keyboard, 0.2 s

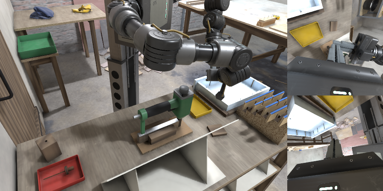R 311 466 738, 0 58 81, -100 0 0, 3. L 313 440 760, 0 81 -58, 0 -58 -81, 3. Base. Camera 687, 0 61 79, 100 -1 0

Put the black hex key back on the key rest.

R> x3 L> z37
